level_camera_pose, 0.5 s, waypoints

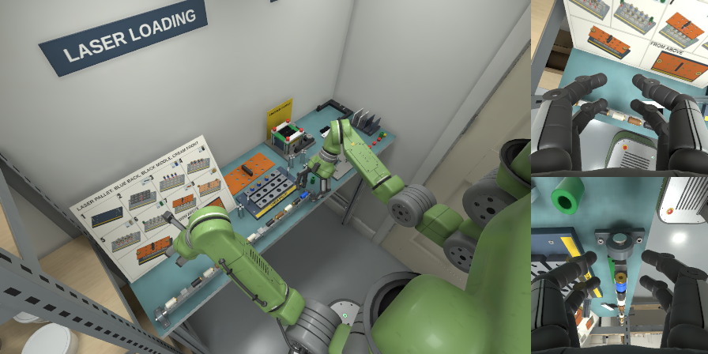R 162 839 603, -33 89 -31, 67 0 -74, 53, tips 19 -35 146, 18 35 146, -18 35 146, -18 -35 147. L -217 695 325, -45 85 28, 52 -1 85, 30, tips 18 23 147, 18 -23 147, -18 -23 147, -18 23 147. Base. Camera 874, 0 78 62, 100 0 0
R541710401467589469567500426053t500500500i500500500m500500500r500500500 L446674331455585528552499585030t500500500i500500500m500500500r500500500 B500500500

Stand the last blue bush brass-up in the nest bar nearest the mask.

R541710401467589469567500426054i500501500r500499500 L443677326459587528555500583030t500501500
